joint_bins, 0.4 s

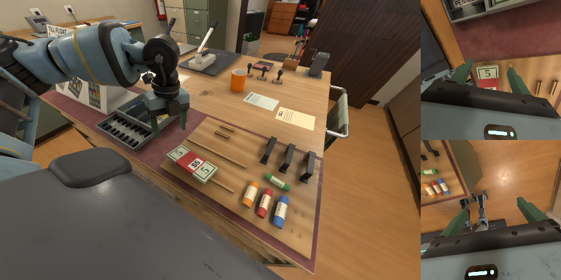R joints 26 127 37 125 138 -90 49, 322 -288 258, 0 0 -100, 0 -100 0, 110. L joints 139 65 -102 120 -73 98 121, 396 316 85, -16 3 -99, 91 -39 -16, 76. Torso joints 379. Base. Head 32 49. Camera 191 41 398, 56 35 -75, 52 -85 0

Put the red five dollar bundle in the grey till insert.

126 128 127 130 126 130 128 255 124 108 128 138 139 115 203 177 131 128 128 128 128 128
